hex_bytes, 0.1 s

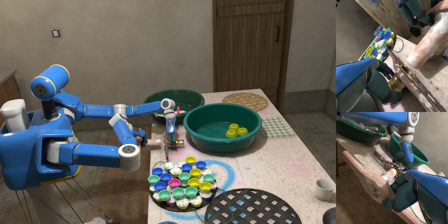R -239 937 1444, -4 99 11, 98 2 20, 15, tips 18 25 125, 22 55 126, 5 54 125. L -49 965 1498, 10 99 1, -8 0 100, 49, tips 15 -15 124, 21 -79 125, 4 -79 125. Base. Camera 1007, -4 45 89, 100 8 0

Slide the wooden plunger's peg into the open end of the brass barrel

800800800800800800FF38008008008008008008008008008027FD80C8008008009118007F3800800814800800813800800800800
